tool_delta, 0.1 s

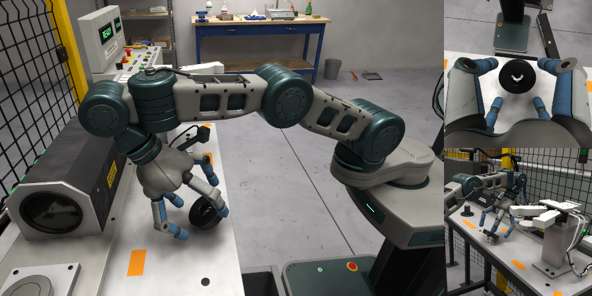R -50 402 417, 48 87 10, -45 34 -82, 107, tips 0 -63 157, 63 0 158, 0 63 158, -63 0 157. Camera 458, 0 53 85, 100 0 0

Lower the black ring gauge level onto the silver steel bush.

R500500505500500500496t500503500i496500500m500496500r504500500
